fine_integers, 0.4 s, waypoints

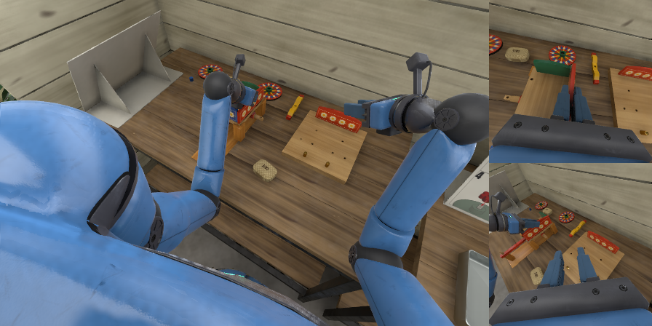R 585 28 274, 53 63 -57, 77 -64 0, 28. L 632 345 143, 77 -1 -64, -1 -100 0, 11. Base. Head 32 55. Camera 91 38 633, 49 30 -82, 53 -85 0
58479,2842,27393,-22555,-10517,-11728,2806,63193,34472,14291,28440,-150,13284,1106,0,0,0,5577,9616

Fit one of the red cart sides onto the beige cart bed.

58486,2839,27386,-22556,-10517,-11728,2806,63203,34468,14151,28450,-156,13282,2806,0,-10,-1,5565,9612
